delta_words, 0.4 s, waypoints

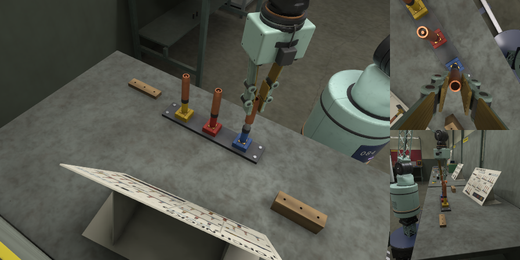R 193 503 526, 0 100 0, 95 0 31, 24. Base. Camera 699, 5 76 65, 100 -6 0

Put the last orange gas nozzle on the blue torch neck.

R right 1 down 30 tipaway 0 close 24 B500500500
